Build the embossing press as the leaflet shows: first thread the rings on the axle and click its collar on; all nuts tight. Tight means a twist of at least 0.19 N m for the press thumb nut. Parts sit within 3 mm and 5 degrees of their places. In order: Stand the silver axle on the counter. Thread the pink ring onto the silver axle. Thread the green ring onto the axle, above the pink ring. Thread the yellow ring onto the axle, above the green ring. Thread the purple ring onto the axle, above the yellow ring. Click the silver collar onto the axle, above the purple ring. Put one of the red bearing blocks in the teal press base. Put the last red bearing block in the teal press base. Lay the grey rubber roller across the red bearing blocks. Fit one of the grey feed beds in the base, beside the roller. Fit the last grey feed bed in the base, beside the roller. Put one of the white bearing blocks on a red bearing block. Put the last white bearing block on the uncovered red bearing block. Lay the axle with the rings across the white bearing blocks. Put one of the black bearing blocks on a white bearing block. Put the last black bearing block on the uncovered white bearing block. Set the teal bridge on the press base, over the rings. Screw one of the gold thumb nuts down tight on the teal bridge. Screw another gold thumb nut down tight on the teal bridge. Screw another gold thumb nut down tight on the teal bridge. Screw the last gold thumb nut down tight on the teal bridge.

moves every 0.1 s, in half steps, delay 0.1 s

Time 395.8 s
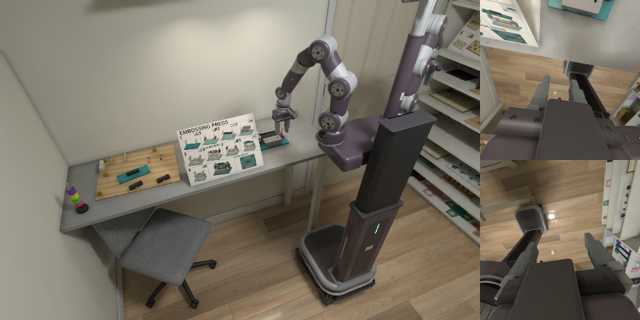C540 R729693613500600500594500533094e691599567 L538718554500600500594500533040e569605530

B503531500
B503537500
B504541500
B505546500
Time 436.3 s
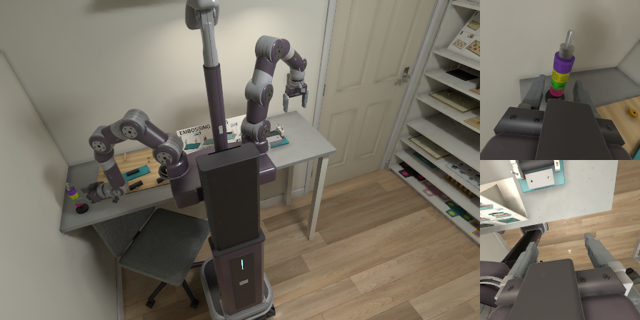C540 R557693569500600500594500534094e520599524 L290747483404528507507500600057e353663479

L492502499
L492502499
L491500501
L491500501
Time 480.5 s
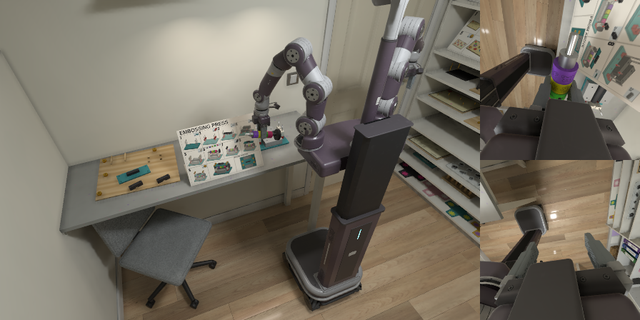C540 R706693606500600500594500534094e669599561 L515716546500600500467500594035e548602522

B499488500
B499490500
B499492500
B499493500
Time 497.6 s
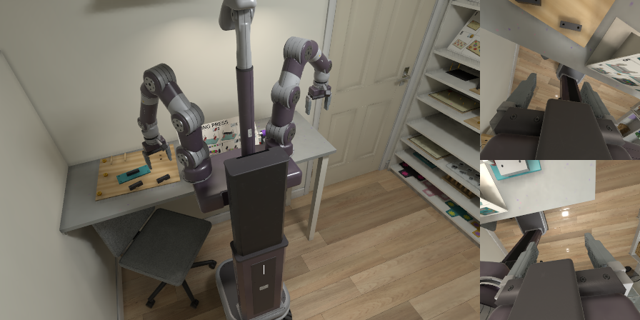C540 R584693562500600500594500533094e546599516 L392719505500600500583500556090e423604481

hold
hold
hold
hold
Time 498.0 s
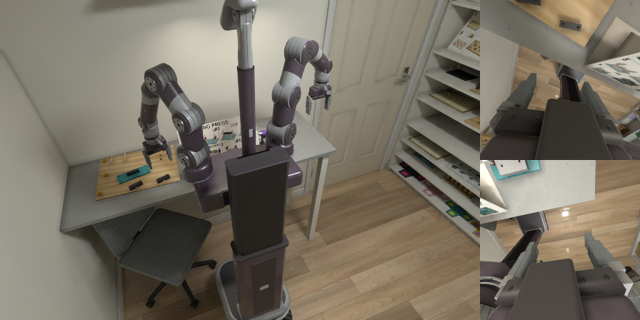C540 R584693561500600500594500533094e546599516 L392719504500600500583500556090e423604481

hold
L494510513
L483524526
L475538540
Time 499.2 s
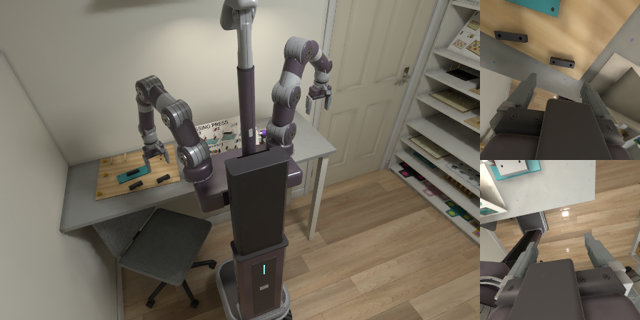C540 R584693562500600500594500533094e546599516 L379747528501600499582500557090e401627506

L499574508
L502556501
L501534498
L501514498
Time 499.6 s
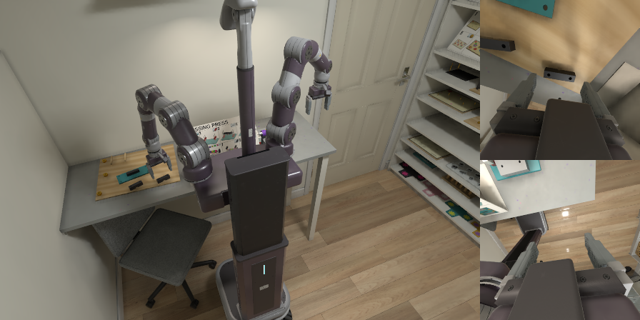C540 R584693562500600500594500533094e546599516 L379760529500600500582500557090e397638511

L501502498
hold
hold
hold
L499502497
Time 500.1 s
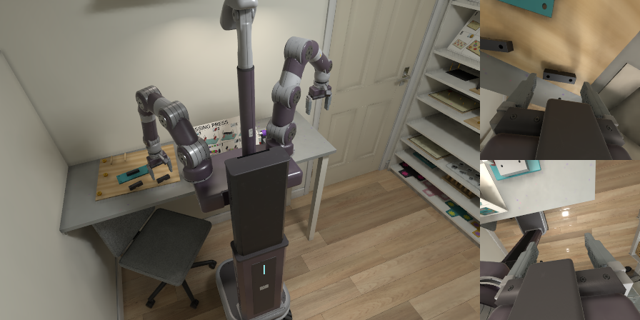C540 R584693562500600500594500533094e546599516 L379760529500600500582500557090e397638511

L499506497
L501508498
L501508498
L501508498
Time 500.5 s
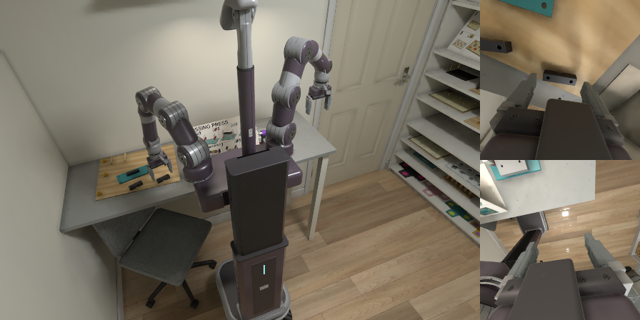C540 R584693562500600500594500533094e546599516 L379762529500600500582500557090e397640512

L501508498
L501508498
L501508498
L501508498
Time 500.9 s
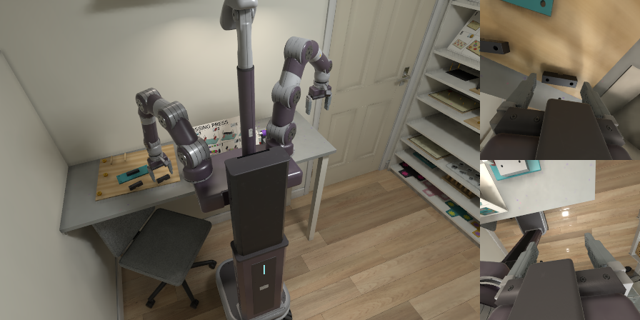C540 R584693562500600500594500533094e546599516 L379764529500600500582500557090e396641512

L501508498
L499508497
L499508497
L501508498
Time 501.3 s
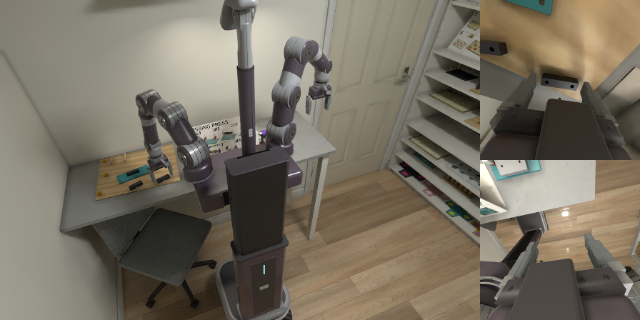C540 R584693562500600500594500533094e546599516 L379766529500600500582500557090e395643513

L501510498
L501508498
L501508498
L501506498
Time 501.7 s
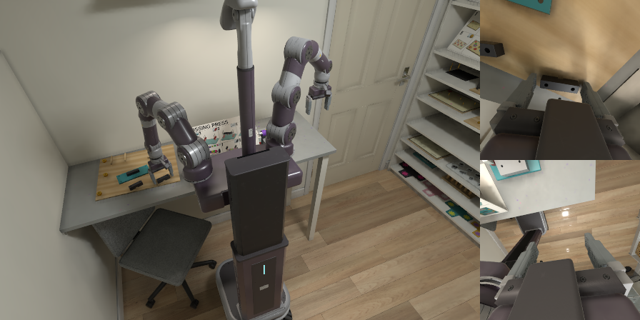C540 R584693562500600500594500533094e546599516 L379769529500600500582500557090e395645514

hold
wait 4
L501498496
hold
hold
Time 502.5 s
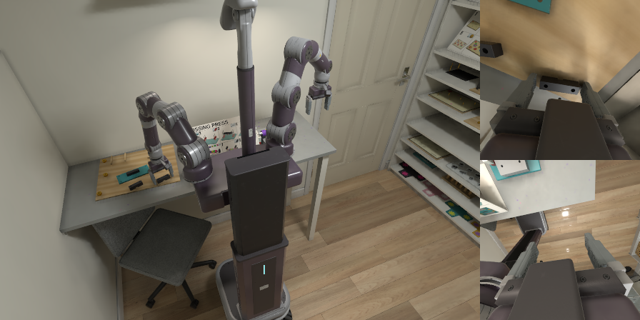C540 R584693562500600500594500533094e546599516 L379769529500600500582500557090e395645514

hold
L501498498500498500460
L501498498500498500460
L501498498500500500460
L501498498500502500490
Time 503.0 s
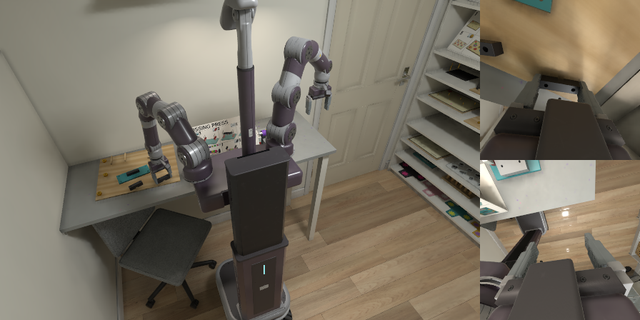C540 R584693562500600500594500533094e546599516 L379769529500600500582500558071e395645514

L501498498500500500490
L501498498500500500490
hold
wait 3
L501494498
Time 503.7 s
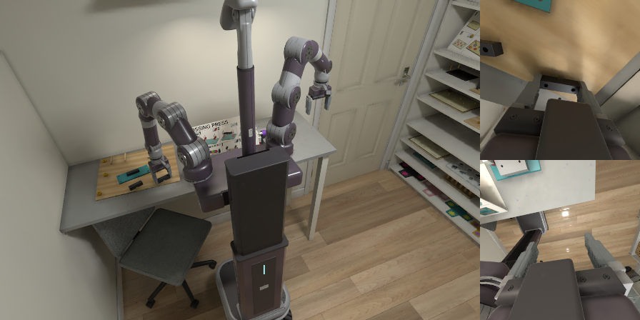C540 R584693562500600500594500533094e546599516 L379769529500600500582500557071e395645514

L501486498
L501478498
L501472498
L501466496
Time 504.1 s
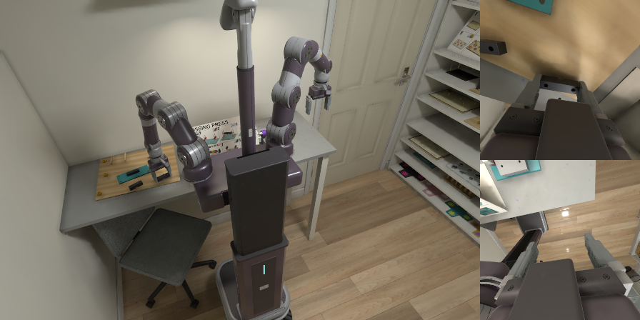C540 R584693562500600500594500533094e546599516 L379765529500600500582500557071e396642512

L501460496500498500500
L502460494500492500500
L502458488500486500500
L504448480501480498500
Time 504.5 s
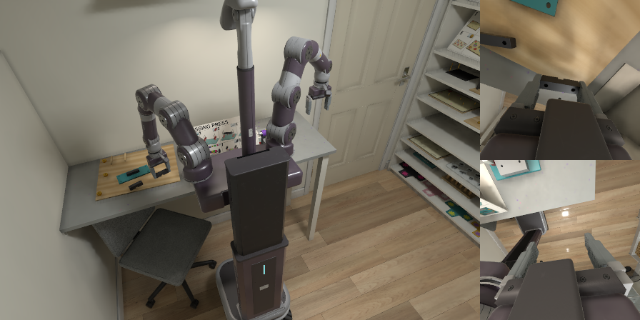C540 R584693562500600500594500533094e546599516 L379756528499600500579500562071e399634509

L507436477501474498500
L512432475500470500500
L516436469498470499500
L517444466499470497500
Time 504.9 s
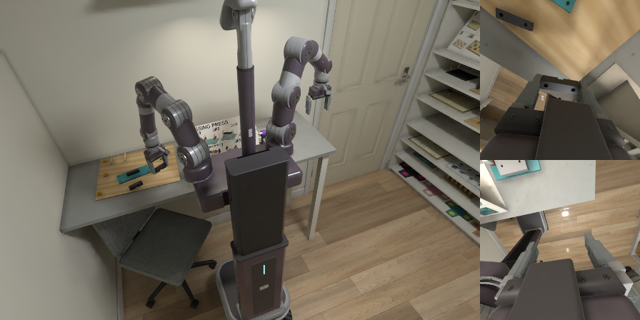C540 R584693562500600500594500533094e546599516 L382742523499600501564500577071e405622501

L518450464499470497500
L520452462498472499500
L520452462500472500500
L521454461500470500500
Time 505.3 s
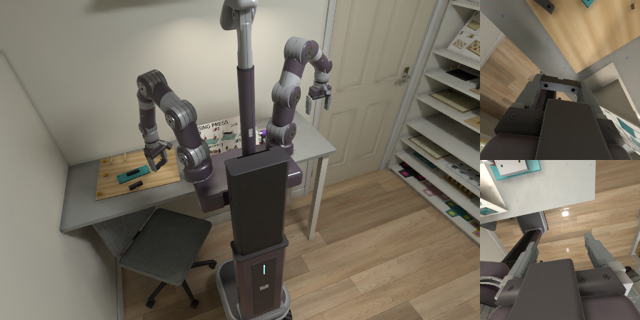C540 R584693562500600500594500533094e546599516 L386731515499600501545499589071e412613493

L524454459499470497500
L523454461499470497500
L520454462498472499500
L515466471498478499500
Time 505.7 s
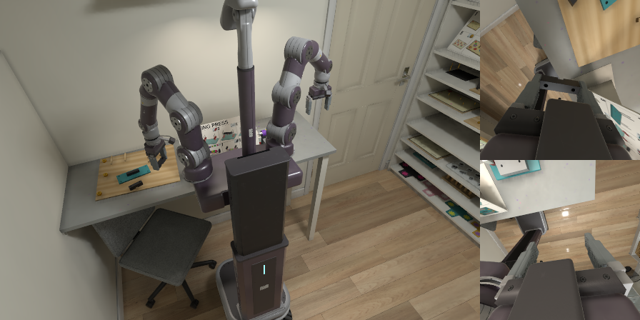C540 R584693561500600500594500533094e546599516 L391721507500600501524499597071e421605483

L509480480498486499500
L503490490
hold
hold
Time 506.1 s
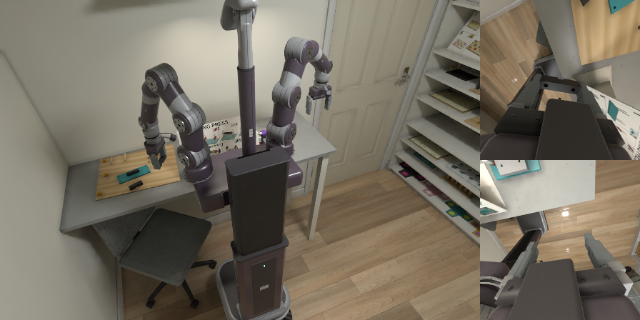C540 R584693561500600500594500533094e546599516 L392718504500600500518500598071e424604481

hold
hold
hold
B500497500
B500491500
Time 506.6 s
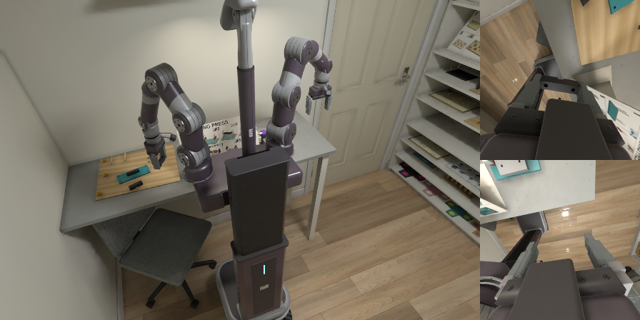C540 R584693561500600500594500533094e547599516 L392718504500600500518500598071e424604481

B500484500
B500477500
B500470500
B500465500
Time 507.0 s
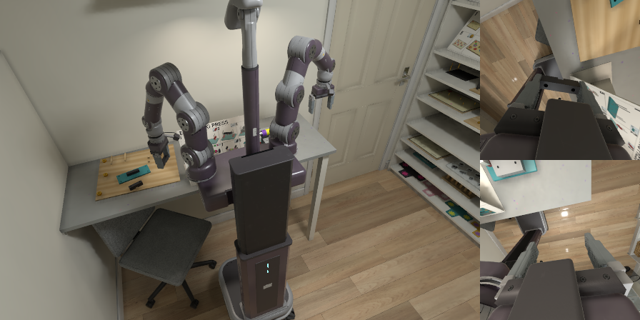C540 R591692564500600500594500533094e556599520 L399719507500600500518500598071e434604484

B499459500
B499454500
B500449501
B500445501
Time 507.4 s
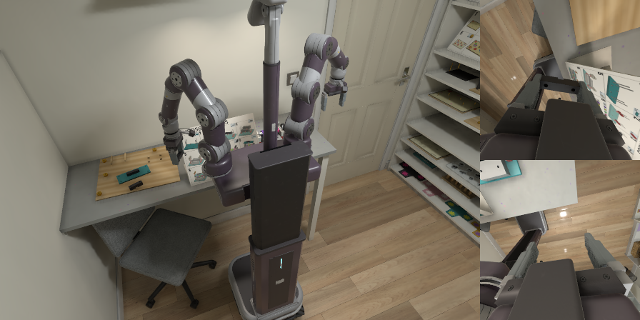C540 R609693570500600500594500533094e575599526 L417718513500600500518500598071e452604490

B500441500
B499438500
B499435500
B500433500
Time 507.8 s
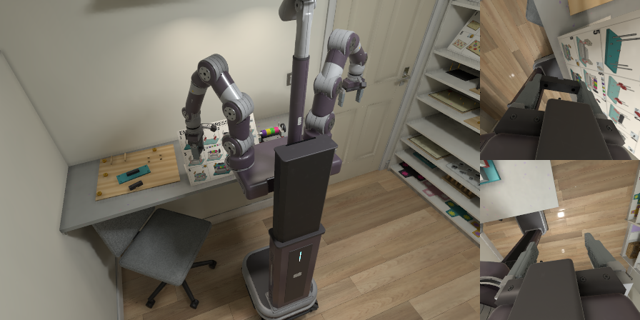C540 R634693579500600500594500533094e601599535 L443718521500600500518500598071e478604499

B500431501
B499430501
B499430500
B500431500
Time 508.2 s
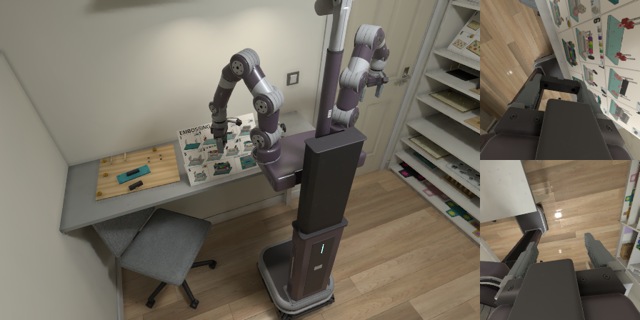C540 R663693589500600500594500533094e630599545 L472718531500600500518500598071e507604509

B500432500
B499434500
B499437501
B500440501
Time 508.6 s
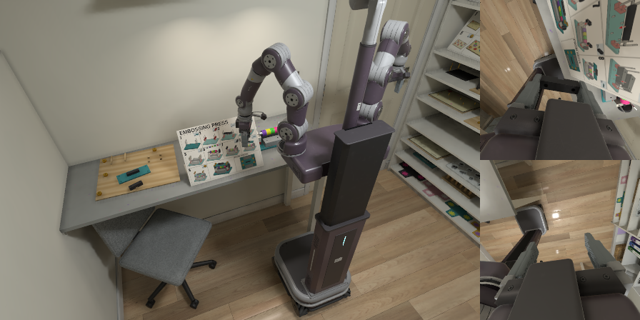C540 R692693599500600500594500533094e657599555 L500718541500600500518500598071e535604518

B500444500
B500447500
B500452500
B500457500
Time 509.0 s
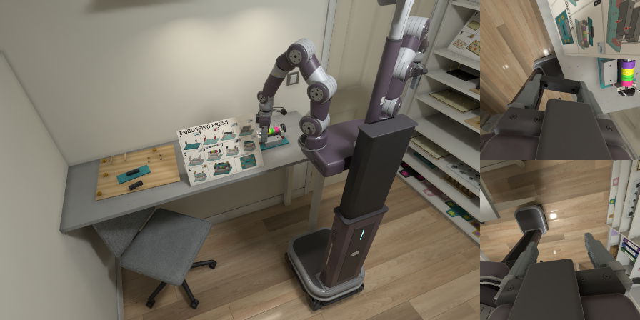C540 R715693607500600500594500533094e679599562 L523718549500600500518500598071e557604526

B499463500
B499468500
B500475500
B500482500
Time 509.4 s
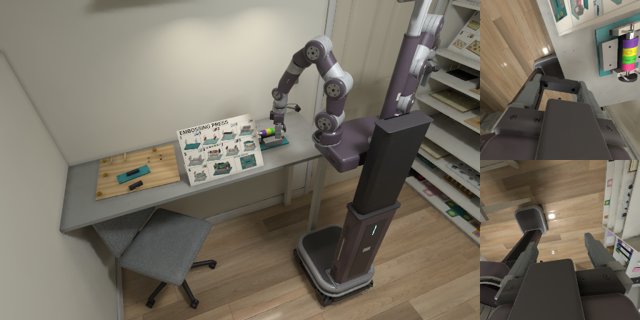C540 R730693612500600500594500533094e693599567 L538718554500600500518500598071e570604531

B500488500
L494500498501500498500
L497500497
hold
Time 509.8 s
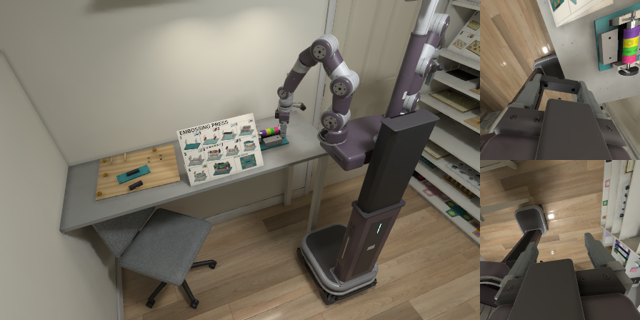C540 R734693614500600500594500533094e696599568 L542718555500600500518500598071e573604532

hold
hold
hold
L503502516500496500500
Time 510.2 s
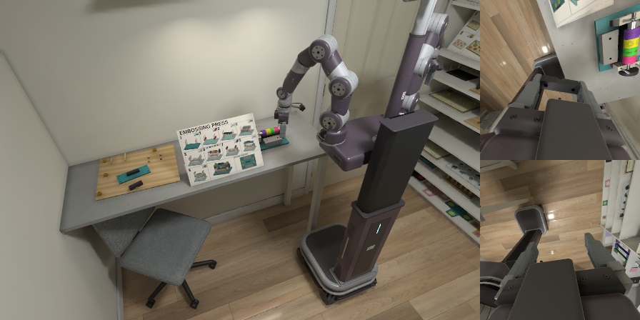C540 R733693613500600500594500533094e696599568 L542718555500600500518500598071e573604532

L503506535500490500500
L506512552500486500500
L508514566502484501500
L510516573502482501500
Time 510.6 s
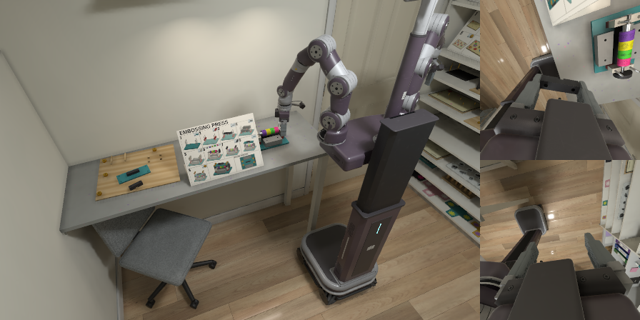C540 R733693613500600500594500533094e696599568 L543720564500600499510501600071e571606539

L510516573503482499500
L510516573503482499500
L510516573502482501500
L509516570502482501500
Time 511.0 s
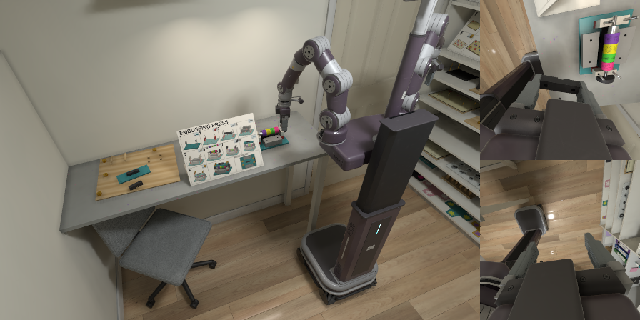C540 R733693613500600500594500533094e696599568 L545724580500600499496501600071e569611550

L506516571503482499500
L506516573503484499500
L504520571502484501500
L501522570504484501500
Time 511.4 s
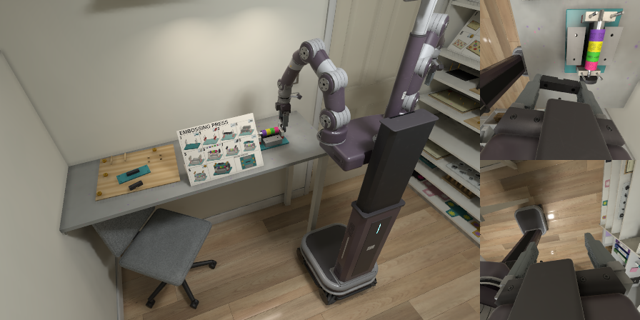C540 R733693614500600500594500533094e696599568 L547728596500600499483501598071e568617561

L499522569504484501500
L497524568502486501500
L497524566502486501500
L497516549502488501500
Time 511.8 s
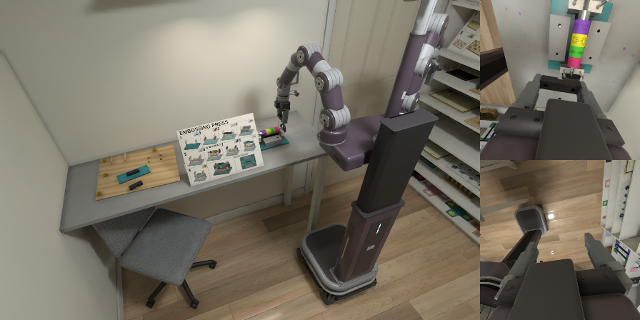C540 R733693614500600500594500533094e696599568 L547734612500600499471501596071e567626571

L499510529
L498510514503498499500
L499514502
L499516497
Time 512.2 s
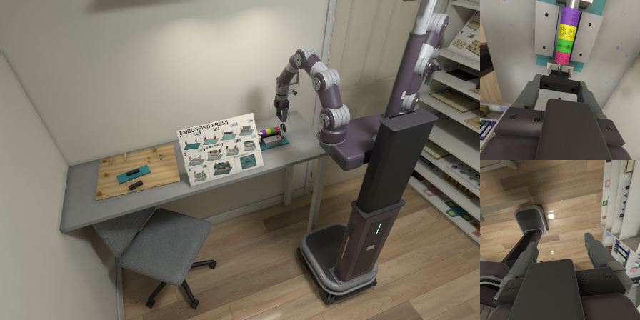C540 R733693614500600500594500533094e696599568 L546737618500600500467500595071e566630574

L499516497
L499510497
L499506497
L499506497
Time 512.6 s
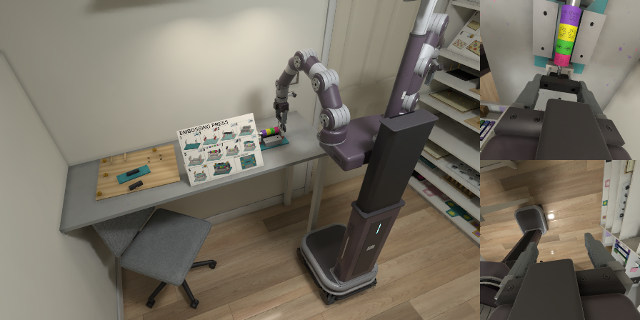C540 R733693614500600500594500533094e696599568 L546740618500600500467500595071e566632575

hold
hold
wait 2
L501500496500498500500
L500504494
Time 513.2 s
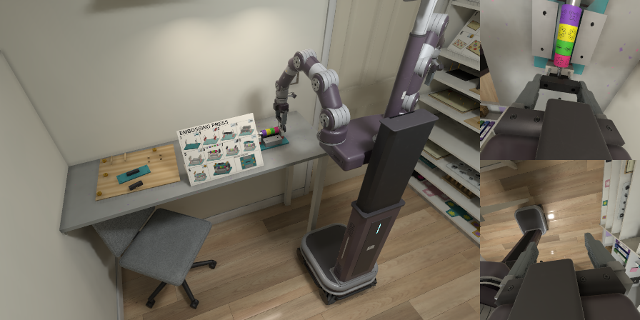C540 R733693614500600500594500533094e696599568 L546741618500600500467500594071e565632575

L500504494502498501500
L499504496
L501504498
L501504498
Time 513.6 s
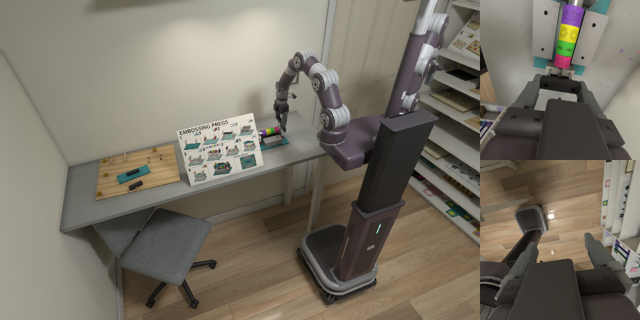C540 R733693614500600500594500533094e696599568 L546742617500600501466500594071e565633576

L499504497
L499504497
hold
L501502498
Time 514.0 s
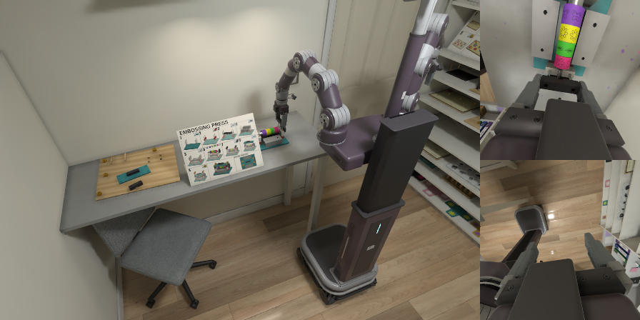C540 R733693614500600500594500533094e696599568 L546744617500600500466500594071e565633576

hold
L499502497
L499504497
hold
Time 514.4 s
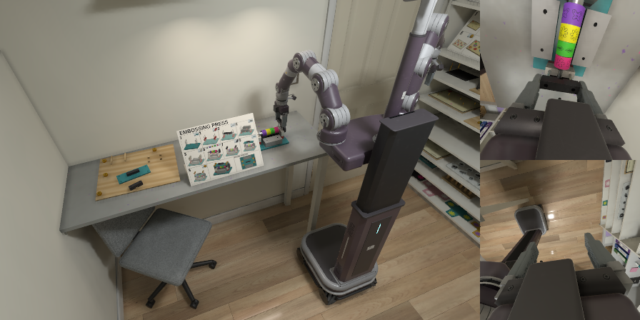C540 R733693614500600500594500533094e696599568 L546745617500600500466500594071e565634576

L499504497
L499506497
L501508498
L501508498
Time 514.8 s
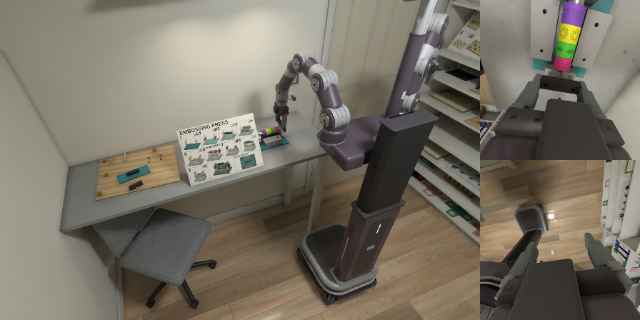C540 R733693614500600500594500533094e696599568 L546746617500600500466500594071e565635577

L499508496
L499508496
L499498497
hold
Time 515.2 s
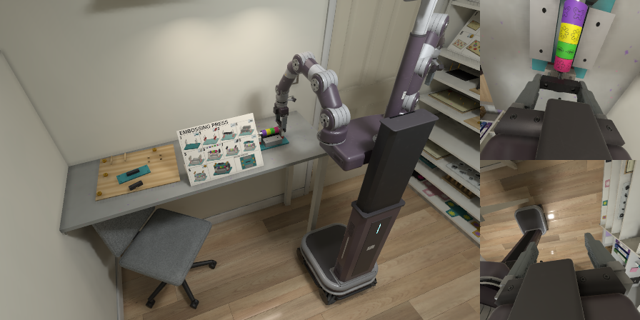C540 R733693614500600500594500533094e696599568 L546748617500600500466500594071e564636577

hold
hold
L501498498
hold
L499500496
